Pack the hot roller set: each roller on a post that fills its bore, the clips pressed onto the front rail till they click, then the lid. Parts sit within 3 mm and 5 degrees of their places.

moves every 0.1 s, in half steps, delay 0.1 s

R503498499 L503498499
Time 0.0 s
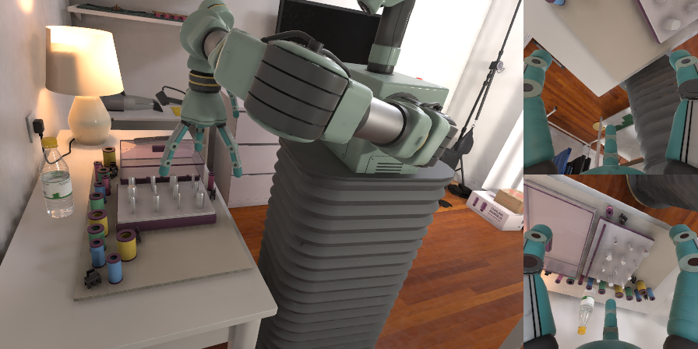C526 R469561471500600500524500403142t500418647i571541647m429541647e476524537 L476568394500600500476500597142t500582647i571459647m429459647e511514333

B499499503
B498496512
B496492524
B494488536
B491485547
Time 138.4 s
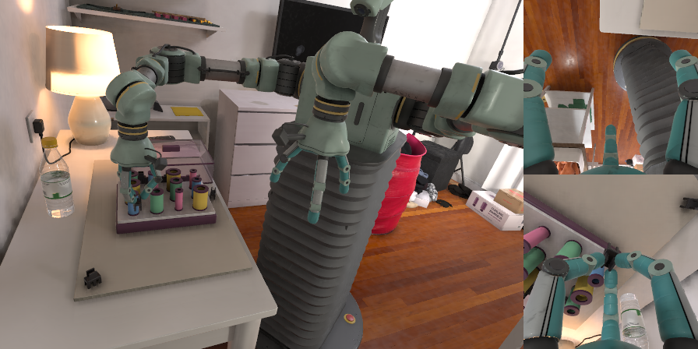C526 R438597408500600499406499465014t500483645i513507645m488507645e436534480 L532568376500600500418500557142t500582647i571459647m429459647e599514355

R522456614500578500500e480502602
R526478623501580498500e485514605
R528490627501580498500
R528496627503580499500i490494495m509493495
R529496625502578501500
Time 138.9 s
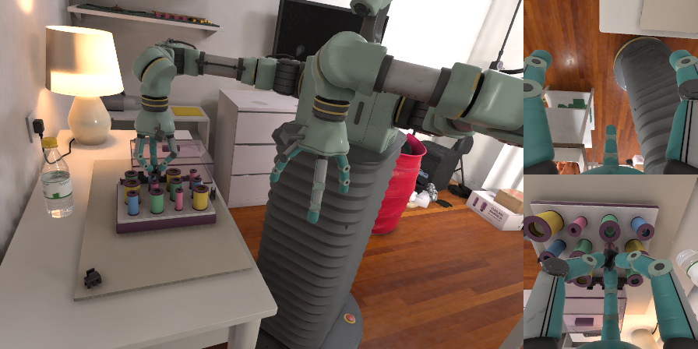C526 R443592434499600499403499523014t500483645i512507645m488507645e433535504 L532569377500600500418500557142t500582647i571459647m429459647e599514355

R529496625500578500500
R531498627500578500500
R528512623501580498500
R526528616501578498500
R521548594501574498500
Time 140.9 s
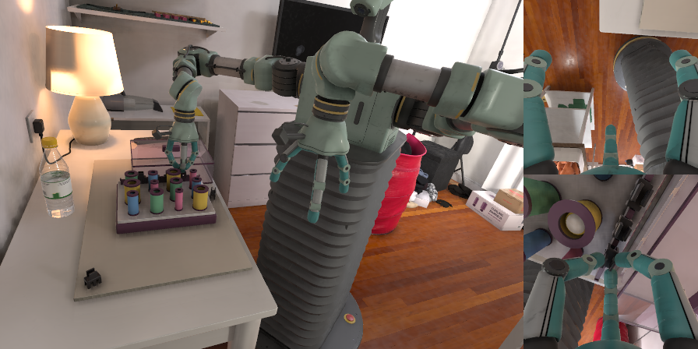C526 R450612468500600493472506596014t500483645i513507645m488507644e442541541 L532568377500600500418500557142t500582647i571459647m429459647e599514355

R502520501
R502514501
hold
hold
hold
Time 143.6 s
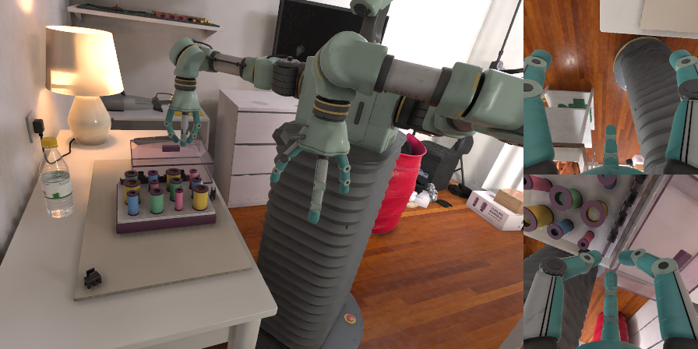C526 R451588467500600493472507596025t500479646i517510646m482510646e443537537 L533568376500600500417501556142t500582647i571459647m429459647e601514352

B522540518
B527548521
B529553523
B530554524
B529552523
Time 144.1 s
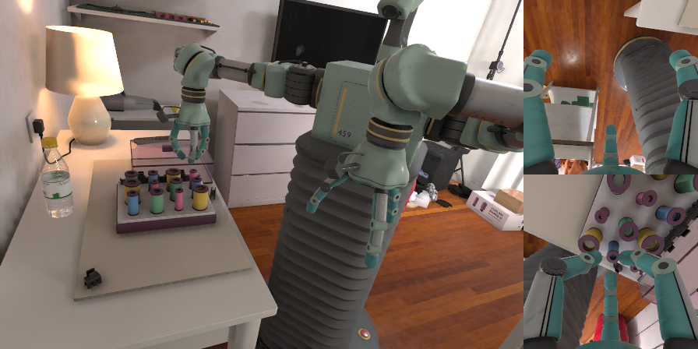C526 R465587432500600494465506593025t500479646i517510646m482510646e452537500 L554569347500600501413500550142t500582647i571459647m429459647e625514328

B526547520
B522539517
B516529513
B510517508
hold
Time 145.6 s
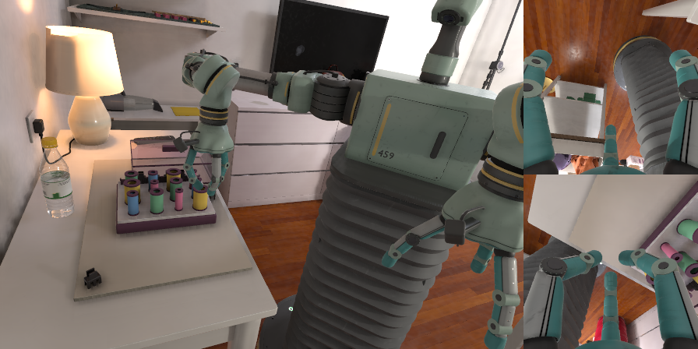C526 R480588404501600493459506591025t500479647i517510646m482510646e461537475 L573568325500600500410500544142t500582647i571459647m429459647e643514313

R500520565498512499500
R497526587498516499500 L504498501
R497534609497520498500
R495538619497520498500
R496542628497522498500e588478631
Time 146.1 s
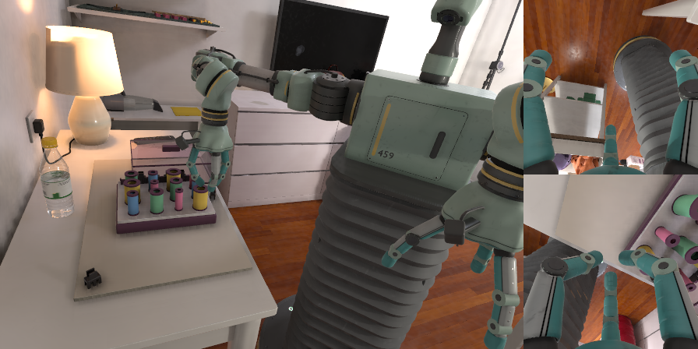C526 R479593420501600492468508594024t500480646i517510646m482510646e471533497 L574568325500600500410500544142t500582647i571459647m429459647e643514313

R496544628497522498500e598478623
R496544628497524498500e607480617
R498546629497524498500e611478604
R497546626497522498500e610488588
R497548619498522499500
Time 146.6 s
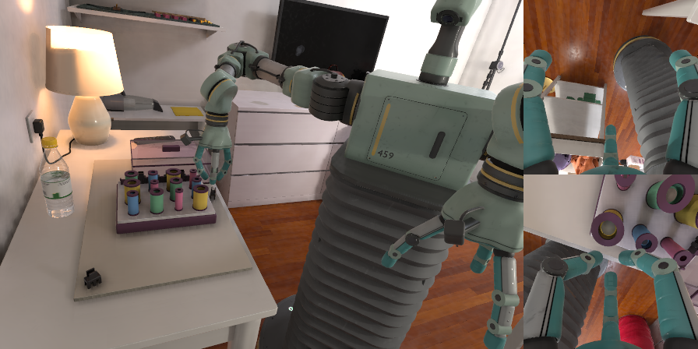C526 R477603447501599489485511598024t500480646i517510646m482510646e494529522 L574568324500600500410500544142t500582647i571459647m429459647e643514312

R498552600498520499500
R498552578498516499500
R499546548498512499500
R499538526
R502524511
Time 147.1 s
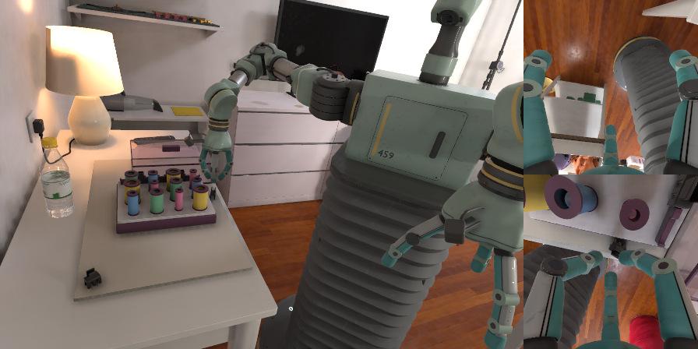C526 R477614464501599487497513599024t500480646i517510646m482510646e506530530 L574568325500600500410500544142t500582647i571459647m429459647e643514313

hold
hold
hold
R503514499
R503530499501498503500e489522495
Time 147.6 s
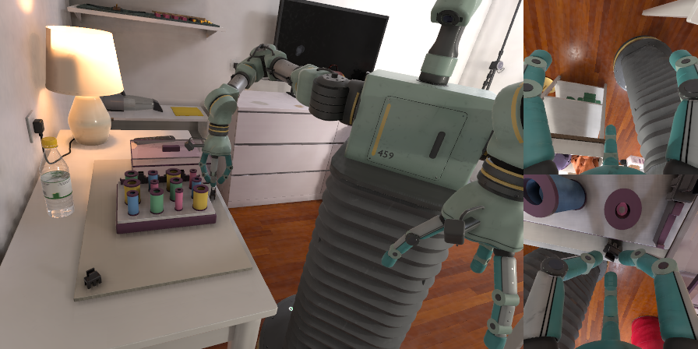C526 R477617465501599488498512599024t500480646i517510646m482510646e506530530 L574568324500600500410500544142t500582647i571459647m429459647e643514312

R503538499
R502532501
R502518501
hold
hold
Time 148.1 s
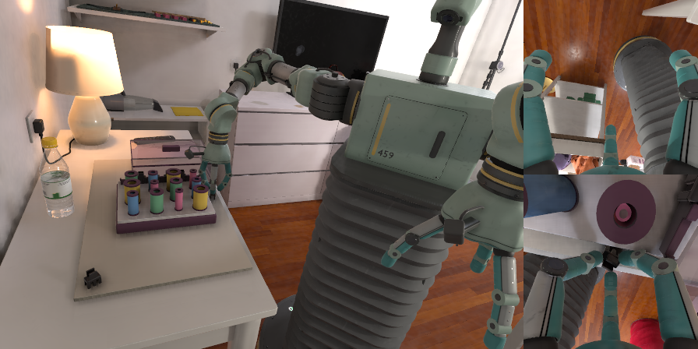C526 R477624465500599488497512599024t500480646i517510646m482510646e504534529 L574568324500600500410500544142t500582647i571459647m429459647e643514312

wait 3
Rt500504500i498498500m503498500
Rt500505500i497498500m504498500
Rt500505500i497498500m504498500
Rt500505500i496498500m504498500
R502494501t500500501i496498500m500499500
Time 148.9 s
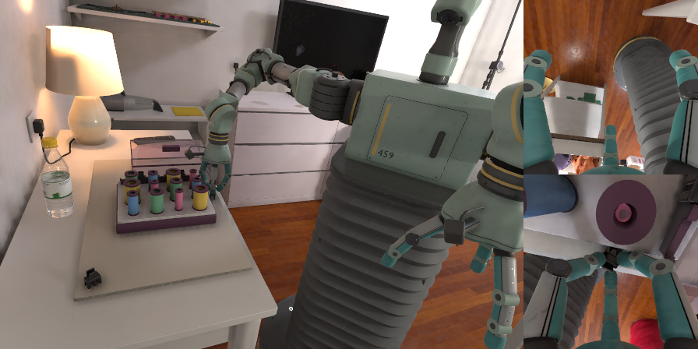C526 R477624465500599488497512599017t500485647i514509646m485509647e504534529 L574568324500600500410500544142t500582647i571459647m429459647e643514312

R502480501t500502498i497498498m504498498
R502460501500502500500t500507496i492495495m509495495
R498442503500514500500t500511494i489493493m514493492
R494434506500530500500t500507497i492495496m510494495e520484509
R487438508500550500500m510495495e522498510
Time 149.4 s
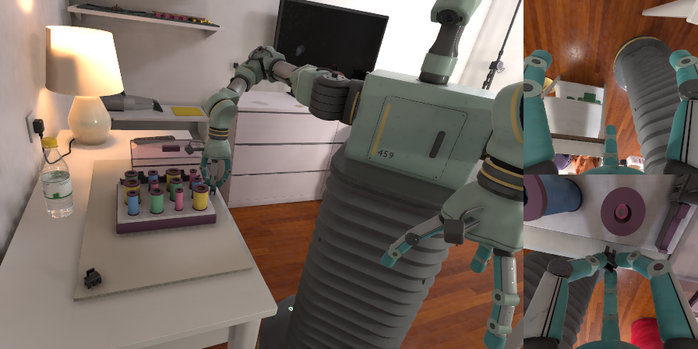C526 R476617465499599488501512599013t500487646i513507646m487508646e507530530 L574568324500600500410500544142t500582647i571459647m429459647e643514312

R482444509500566500500e521506512
R475454512500576500500i491496495e513512506
R468462515500580500500
R461472515500580500500t500508496i490495494m511494494
R457478517500580500500t500509496i488494494m512493494
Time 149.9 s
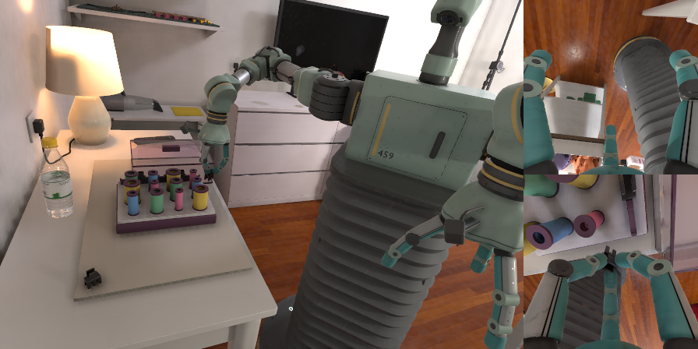C526 R471607467494599490549512587013t500486646i513507646m487508646e510532532 L574568324500600500410500544142t500582647i571459647m429459647e643514313

R454486518500580500500t500510495i487494493m514493492e488520497
R457492517500578500500e486524496
R464504514500566500500e483526493
R476512510500552500500t500509496
R487512506502532501500
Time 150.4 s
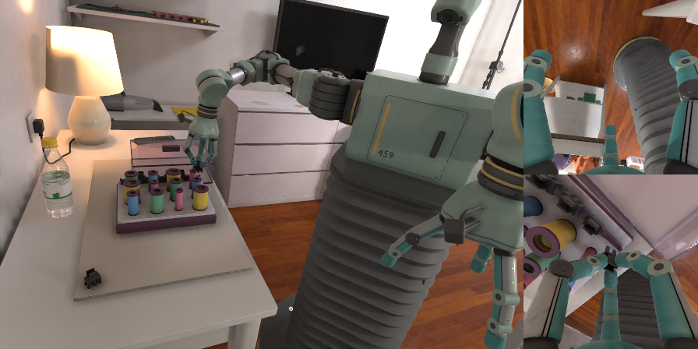C526 R461606471490599494587512548012t500487645i513507645m487507646e508537531 L574568325500600500410500544142t500582647i571459647m429459647e643514312

hold
hold
hold
hold
hold
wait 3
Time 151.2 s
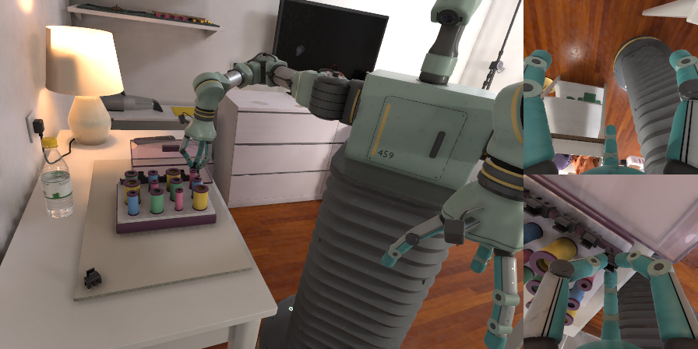C526 R460607471489599496591512539012t500487646i513507645m487508646e507537530 L574568324500600500410500544142t500582647i571459647m429459647e643514312

R503500499498502496500
R500506500496506495500
R500514500
R500518500
R502522501
R502522501
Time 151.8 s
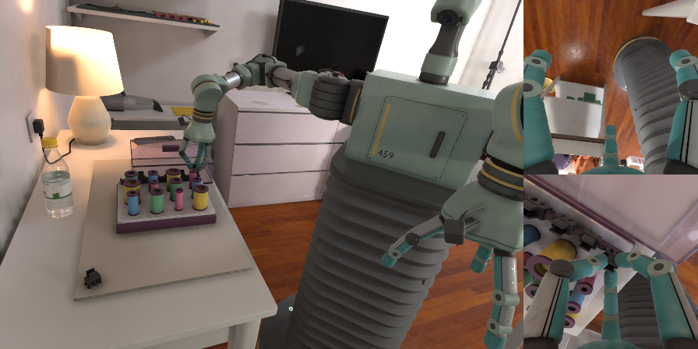C526 R460610471491599495592510537012t500487646i513507645m487508646e506539530 L574568324500600500410500544142t500582647i571459647m429459647e643514312

R502522501t500507497i488496495m512495494
R503520499t500505498i490497496m510496496
R503514499500500500500
Rt500505497i489496495m510495495
Rt500507497i488496494m512494494
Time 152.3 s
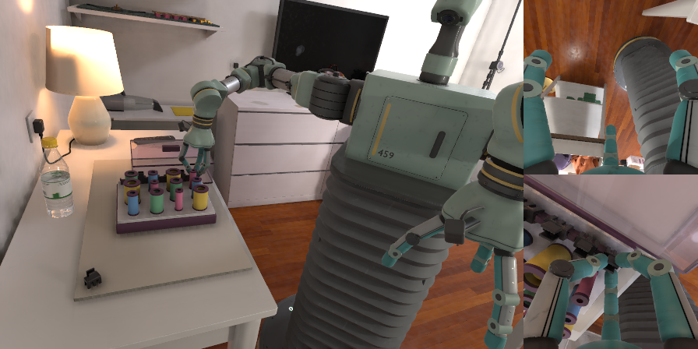C526 R460614471491599495592510537012t500487646i513508646m487508646e505540530 L574568325500600500410500544142t500582647i571459647m429459647e643514312

Rt500508496i486495493m513494493
Rm514494493
Rt500508496
R503504499t500504498i493497497m507497497
R503502499t500500501i499500500m500500501
R503500499t500498500i501501500m499501500
R503498499t500497500i502502500m498501500
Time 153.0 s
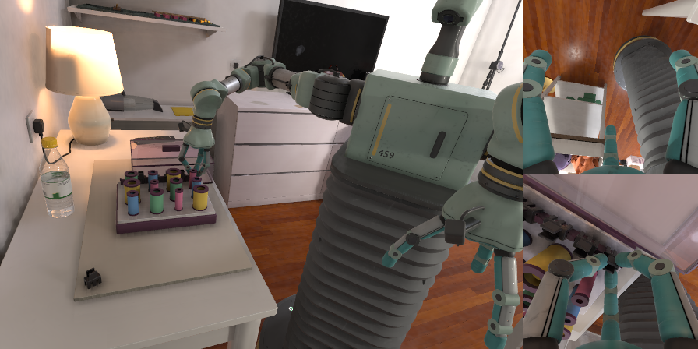C526 R460614471491599495592510537015t500487646i514508645m486508646e505540530 L574568324500600500410500544142t500582647i571459647m429459647e643514312

R504488501
R504472501i501501500m498501500
R503450499m500501500e500484500
R499426494e494478498 L504498501
R493412474501506498500t500498500m500501500e476474486 Le498502499
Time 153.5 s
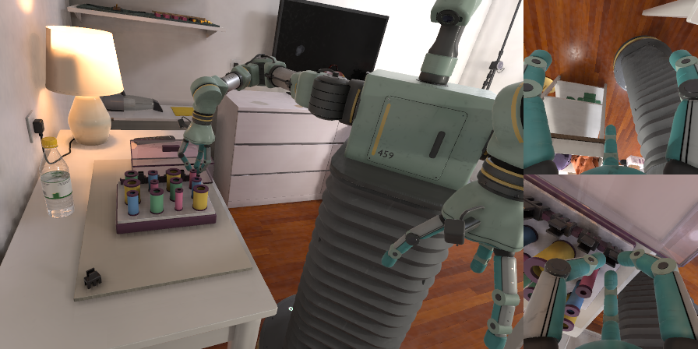C526 R460608471491599495592510537019t500484646i516509645m485509646e506538530 L574568324500600500410500544142t500582647i571459647m429459647e643514312

R486408445501518498500t500497500m499500500
R478428415502528497500t500497501i501500501m498500501
R468458390502534497500t500498501i501501501
R464488375501536496500e380510403
R464508367501538496500t500499500e382518392
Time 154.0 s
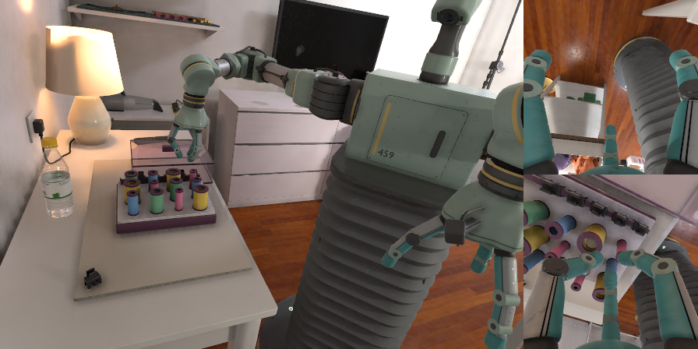C526 R454595453493600497598508519023t500481647i517510646m483510647e489534518 L574569324500600500410500544142t500582647i571459647m429459647e643514312

R467516367501538498500e392516384
R468518368501538498500e401510378
R467518370501536498500e414506373
R465518368499536497500
R464520367499536497500
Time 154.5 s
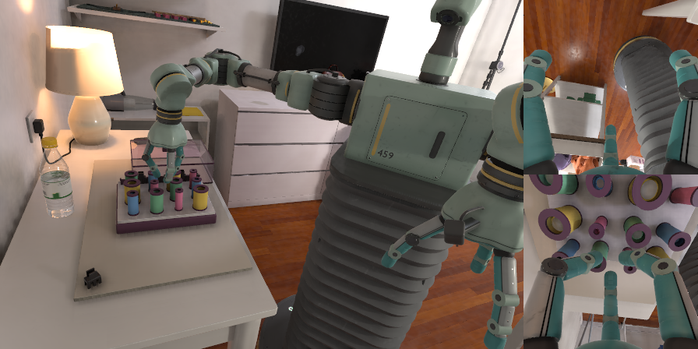C526 R446599425495600500600505492023t500480646i517510646m483510647e468537493 L574568324500600500410500544142t500582647i571459647m429459647e643514312

R464520367499538497500
R464518367498538499500
R465516368498538499500
R467518370498536499500e472508358
R467518370499536497500e483510356
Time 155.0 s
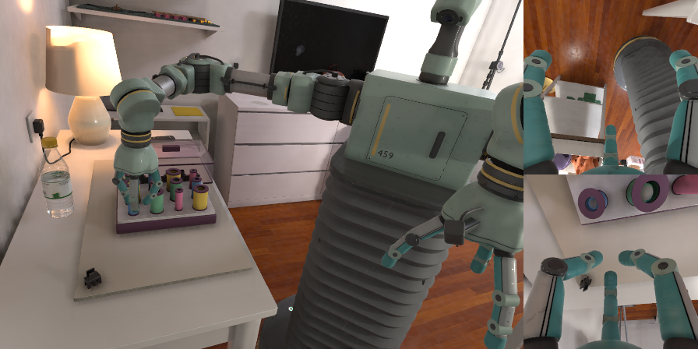C526 R438604396498600501593502464023t500480646i517510646m483510647e458539464 L574568324500600500410500544142t500582647i571459647m429459647e643514312

R465520373498536499500e492510355
R465524376498536499500
R469530388498534499500
R475536404498530499500
R484540431497522501500
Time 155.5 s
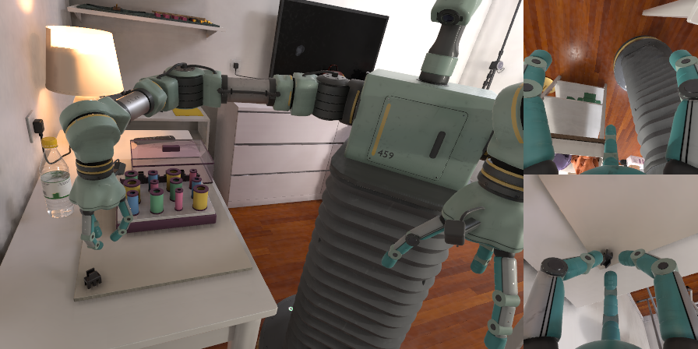C526 R430610371500600501581500442023t500480646i517510646m483510647e458542435 L574569324500600500410500544142t500582647i571459647m429459647e643514312

R492540461497516501500
R498530484
R502516497
hold
hold
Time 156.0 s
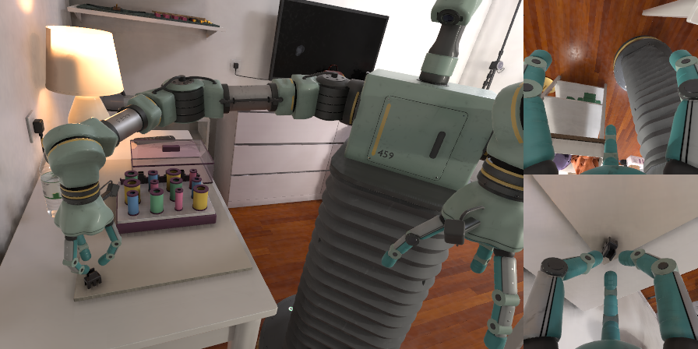C526 R429617366501600500577500436023t500480646i517510646m483510647e460546428 L574568325500600500410500544142t500582647i571459647m429459647e643514312

hold
R503512499500502500500t500497500i503502500m496502500
R503526499
R503534499t500497500m497502500
R503528499499502502500
R503518499
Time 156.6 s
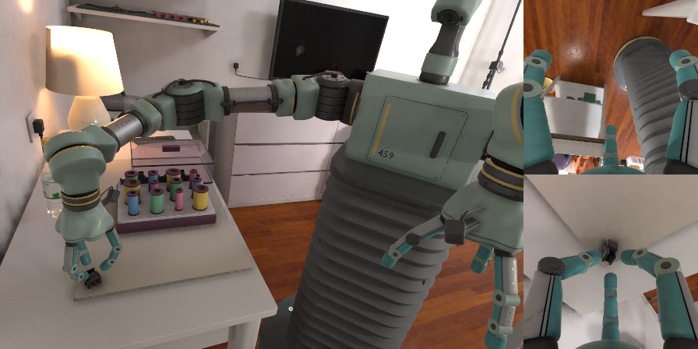C526 R429621365501600500577500436030t500477646i520512646m480511647e461549427 L574568324500600500410500544142t500582647i571459647m429459647e643514312

hold
hold
hold
R503496502t500504500i497498500m504498500
Rt500512500i490494500m511494500
hold
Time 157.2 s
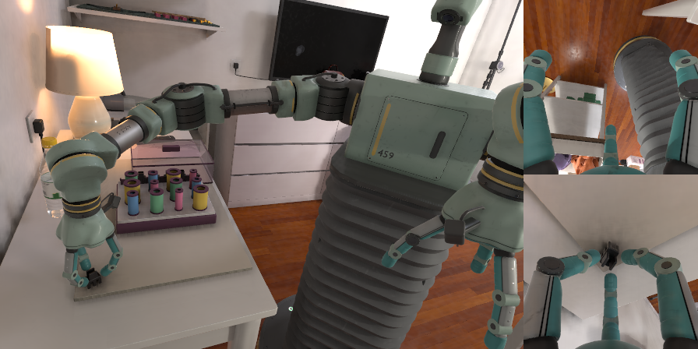C526 R429623365500600500576500435027t500479647i519511647m481511647e461549427 L574568324500600500410500544142t500582647i571459647m429459647e643514312

Rt500503499i496497498m505497498
Rt500506496i491494494m509495494
Rt500510494i485492491m514492491
R503494502
R501480506
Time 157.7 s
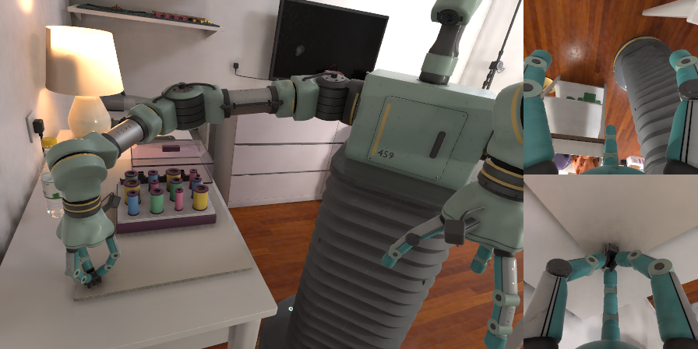C526 R429623365500600500576500435014t500486646i514507646m487507646e461549427 L574568324500600500410500544142t500582647i571459647m429459647e643514312

R497462515502502501500t500509496
R486448539500506500500m514494493
R475440565500510500500
R465444592500516500500
R456448608500518500500
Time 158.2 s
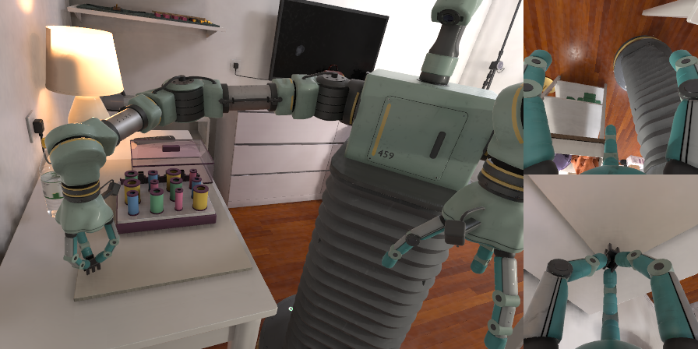C526 R426615372500600500574500432013t500486645i514507646m487507646e458544436 L574569324500600500410500544142t500582647i571459647m429459647e643514312

R454454619500520500500
R455454624500518500500
R460456625500518500500
R463458627500518500500
R472458628500520500500
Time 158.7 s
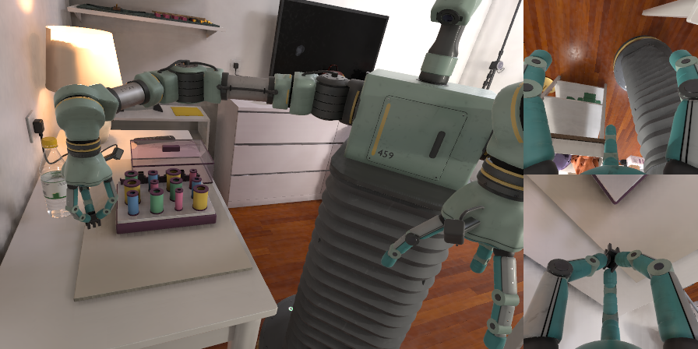C526 R416606397500600500564500423013t500486645i514507646m487507646e457540457 L574568324500600500410500544142t500582647i571459647m429459647e643514312

R480460631500520500500
R491458631500520500500
R498458631500520500500i485494492m515495492
R505458633502518501500
R507464633503518499500
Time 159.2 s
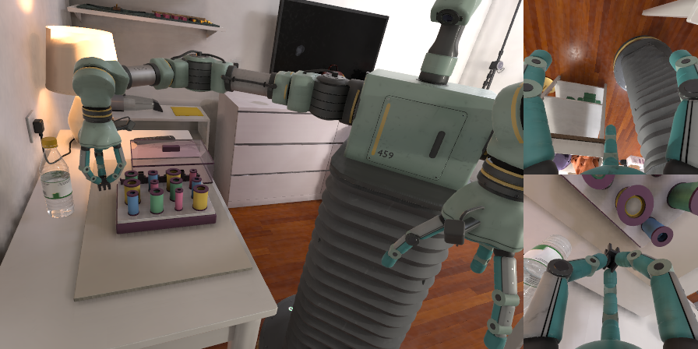C526 R412598425500600499552500414013t500487645i514507646m487507646e462537479 L574568324500600500410500544142t500582647i571459647m429459647e643514312

R510482629501518498500
R511506620500518500500
R508534592500516500500e525506556
R506554559500514500500e516512530 Le497504501
R503556528501510498500
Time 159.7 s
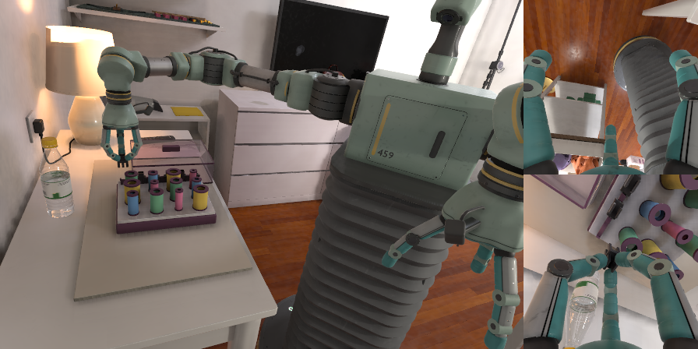C526 R414598450500600500540500409013t500487645i514507646m487507646e469537495 L574569325500600500410500544142t500582647i571459647m429459647e643515312

R502546511i484495492
R502526504500504500500
hold
R503500502
hold
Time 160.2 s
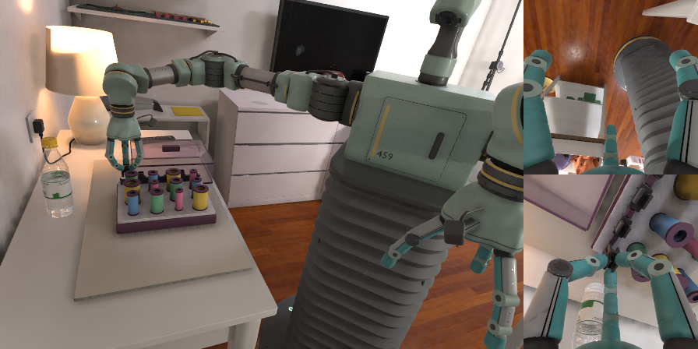C526 R414606452500600500537500407013t500487645i513508646m487507646e469538495 L574569324500600500410500544142t500582647i571459647m429459647e643515313

hold
hold
R501506503496498499500
R498514506489498498500
R497520508
R499520504
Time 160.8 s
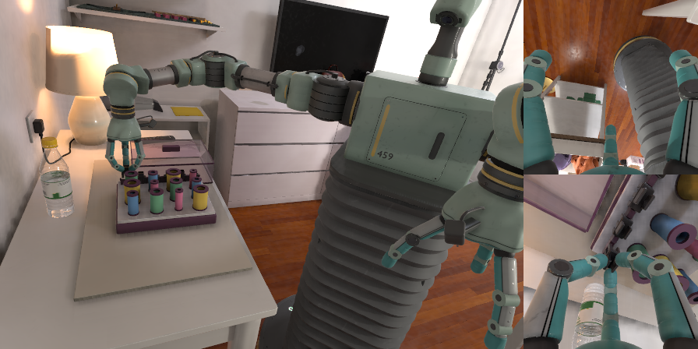C526 R413608452501600497537497407013t500487645i513508646m487507646e470538495 L574569324500600500410500544142t500582647i571459647m429459647e643515312

R501520503
R503522499
R503522499
R503520499t500507497i484495492m516495492
R502512501
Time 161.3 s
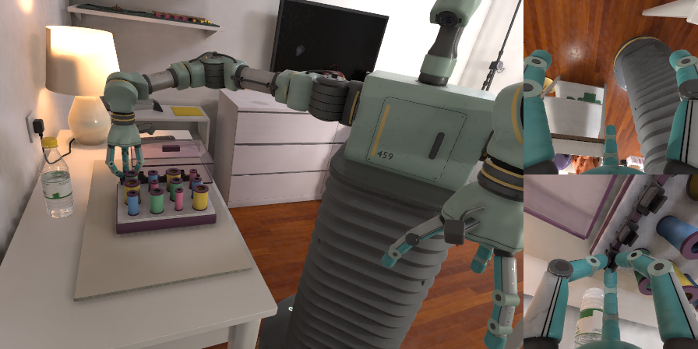C526 R413614452501600495537495407013t500487645i514508646m487507646e469538494 L574568324500600500410500544142t500582647i571459647m429459647e643515312

hold
hold
hold
R502504501t500503499i492498497m508498497
R502502501t500499500i499500500m500500501
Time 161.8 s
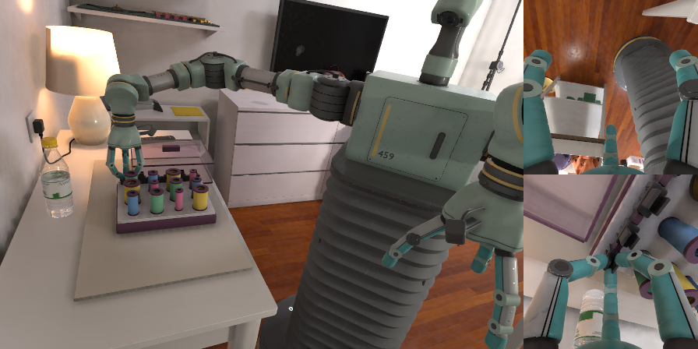C526 R413614453501600495537495407013t500487645i514508646m487507646e469539494 L574569324500600500410500544142t500582647i571459647m429459647e643515313

R502500501t500498500i501501500m499501500
R502496501t500497500i502501500m498501500
R502484501t500497500i503502500m497502500
R504468505m497502500
R512446518
R522432539t500499500
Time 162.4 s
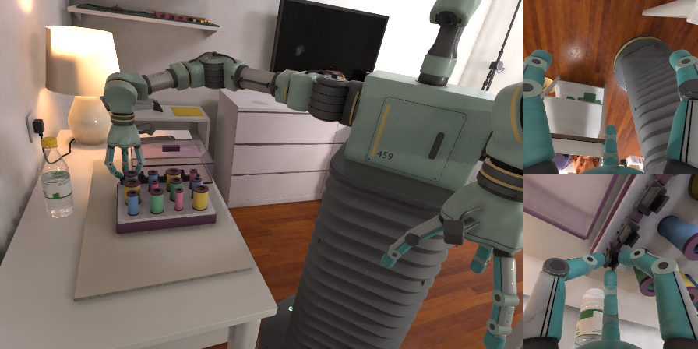C526 R413611453501600495537495407021t500483645i518510646m484509646e470538496 L573569324500600500410500544142t500582647i571459647m429459647e643515312

R534436571502500501500t500497500m498501500e539496557 Le496498499
R547450599504500501500t500497501e552498573
R553472618t500497501
R558486626504500501500i501501501
R559494627
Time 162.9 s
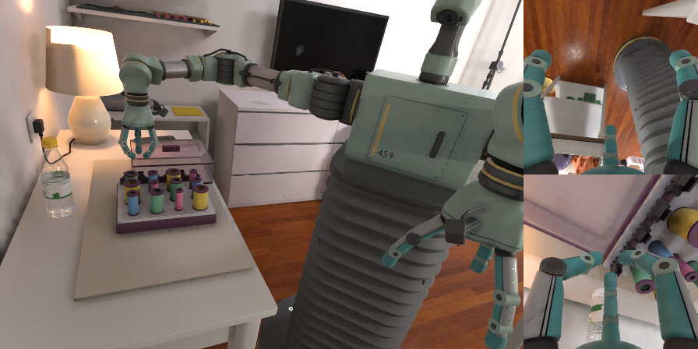C526 R421601470501600497537497407025t500479646i518510646m482510646e482537512 L574568324500600500410500544142t500582647i571459647m429459647e643514312

R557494623504500501500e574490569
R552496609e569494558
R545498595e555498544
R534498571503500499500e544496532
R525498553
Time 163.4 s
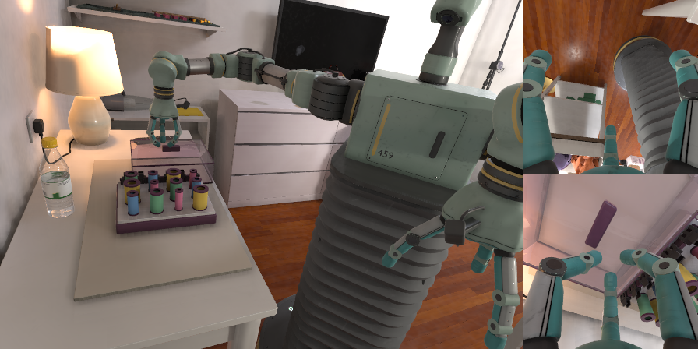C526 R432601494500600499537499407026t500479646i519511647m482510646e496535524 L574568324500600500410500544142t500582647i571459647m429459647e643514312

R516498530
hold
hold
hold
hold
R502506501t500492501i506504500m494504501
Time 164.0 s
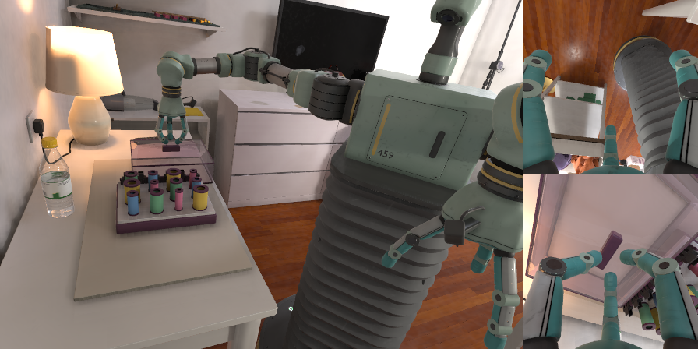C526 R434601499500600500537500407026t500479646i519511647m482510646e499535526 L574569324500600500410500544142t500582647i571459647m429459647e643514312

R503516502
R502526501499498502500t500494500
R502532501i502501500
R502528501
R503522502
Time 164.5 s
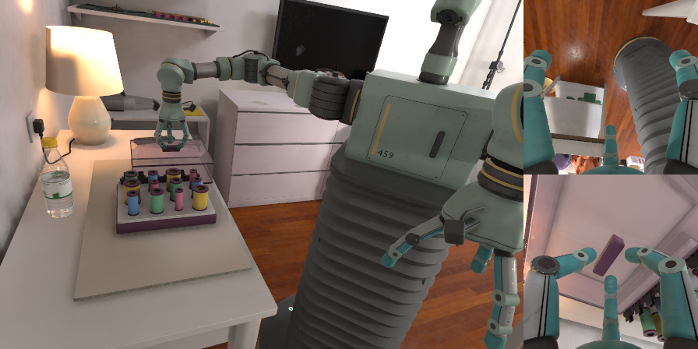C526 R434607499500600500538500408041t500471647i524514647m476514647e499537526 L574568324500600500410500544142t500582647i571459647m429459647e643514312

R503512502
hold
hold
hold
Rt500504500i496497500m505497500
Rt500512500i490494500m510494500
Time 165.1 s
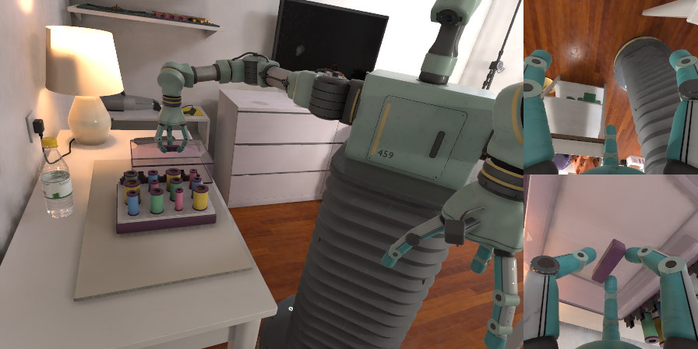C526 R434609499500600500538500408039t500472647i524514647m477514647e499538526 L574568324500600500410500544142t500582647i571459647m429459647e643514312

Rt500512500m507496500
Rt500505500i494497499m506497499
R502498501t500504498i494496497m507495497
Rt500514493i483489489m519488489
Rt500522488i474483482m527483481
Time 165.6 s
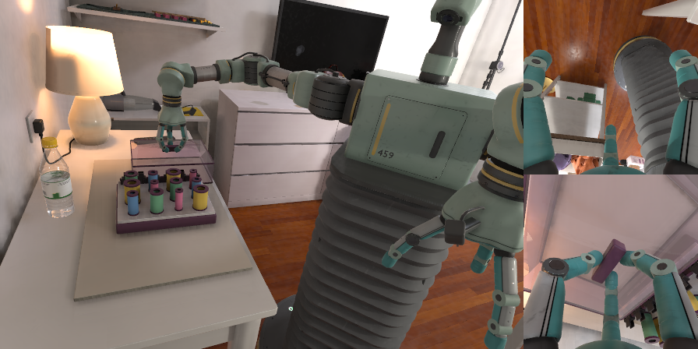C526 R434609499500600500538500408019t500481647i514510646m487510646e499538526 L574569324500600500410500544142t500582647i571459647m429459647e643514312

Rt500525486i475482481m526482480
R503492499t500527484i482482485m518482484
R503480499i485482486m515481486
R503462499t500525486i486481487
R503434499m514480487e498476499
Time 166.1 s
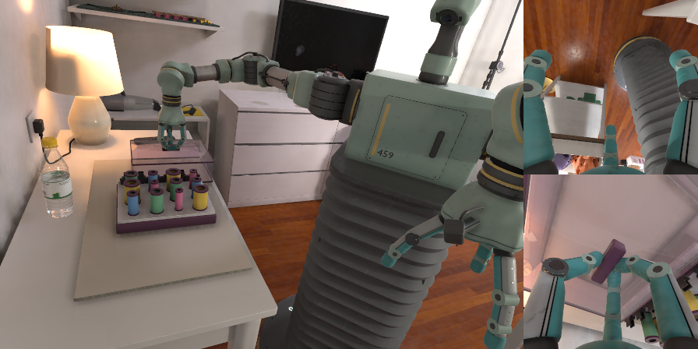C526 R434607499500600500538500408011t500481646i507509643m494509643e499537526 L574568324500600500410500544142t500582647i571459647m429459647e643514312

R504410498i481484484m519484483
R507392490t500524487m519484484
R508386481i482485485m518484484
R511394459t500523488i483485486m517484485
R514408437t500522488i484485487m516485486e481462482
